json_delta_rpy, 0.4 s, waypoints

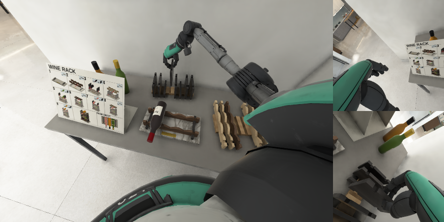R 635 -357 209, 15 -26 -95, 54 83 -14, 8, tips 15 37 124, 24 59 125, 6 59 125, -10 41 57, -22 41 52. L 484 356 517, 0 0 -100, -100 0 0, 96, tips 15 12 123, 21 -106 124, 4 -106 125, -13 -107 122, -28 -104 102. Base. Head -27 50. Camera 93 -35 603, 53 -29 -80, -45 -89 3

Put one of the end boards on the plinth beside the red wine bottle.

{"right": {"position": {"x": 0.1, "y": 0.4, "z": 4.3}, "rotation": {"roll": 0.1, "pitch": 0.1, "yaw": 0.0}, "grip": 0.00, "thumb": {"thumb_x": 1.0, "thumb_y": 10.1, "thumb_z": -3.6}, "index": {"index_x": -0.8, "index_y": -5.6, "index_z": -1.8}, "middle": {"middle_x": 0.0, "middle_y": -5.0, "middle_z": -2.2}, "ring": {"ring_x": -0.2, "ring_y": 1.1, "ring_z": -1.1}, "little": {"little_x": 0.3, "little_y": 0.3, "little_z": -0.8}}, "left": {"position": {"x": -0.3, "y": 0.3, "z": 0.4}, "rotation": {"roll": 0.1, "pitch": 0.0, "yaw": 0.0}}, "base": {"forward": 0.5, "left": -0.1, "turn_left": 0.0}, "head": {"pan": 0.1, "tilt": 0.0}}
